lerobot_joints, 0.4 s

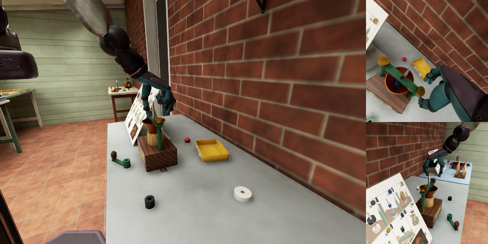R joints 82 56 34 106 155 2 152, 412 -348 214, 0 0 -100, 97 -25 0, 46, tips 15 16 124, 24 77 126, 6 77 125, -10 40 66, -21 39 59. Torso joints 918. Base. Camera 93 -791 348, 67 68 -31, 71 -71 -2
{"j1.pos": 81.9, "j2.pos": 56.2, "j3.pos": 34.1, "j4.pos": 106.4, "j5.pos": 155.5, "j6.pos": 2.1, "j7.pos": 152.0, "grip.pos": 48, "thumb_x.pos": 14.8, "thumb_y.pos": 16.1, "thumb_z.pos": 124.4, "index_x.pos": 23.6, "index_y.pos": 76.8, "index_z.pos": 125.8, "middle_x.pos": 6.0, "middle_y.pos": 77.4, "middle_z.pos": 125.3, "ring_x.pos": -9.9, "ring_y.pos": 40.5, "ring_z.pos": 65.9, "little_x.pos": -21.4, "little_y.pos": 38.7, "little_z.pos": 59.4, "t1.pos": 918.3, "forward.pos": 0.0, "left.pos": 0.0, "turn_left.pos": 0.0}

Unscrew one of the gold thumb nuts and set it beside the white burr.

{"j1.pos": 80.4, "j2.pos": 58.3, "j3.pos": 32.1, "j4.pos": 105.9, "j5.pos": 155.5, "j6.pos": 4.5, "j7.pos": 151.8, "grip.pos": 48, "thumb_x.pos": 14.9, "thumb_y.pos": 15.9, "thumb_z.pos": 124.4, "index_x.pos": 23.6, "index_y.pos": 76.8, "index_z.pos": 125.8, "middle_x.pos": 6.0, "middle_y.pos": 77.5, "middle_z.pos": 125.3, "ring_x.pos": -9.9, "ring_y.pos": 40.5, "ring_z.pos": 66.1, "little_x.pos": -21.5, "little_y.pos": 39.4, "little_z.pos": 60.0, "t1.pos": 918.2, "forward.pos": 0.0, "left.pos": 0.0, "turn_left.pos": 0.0}
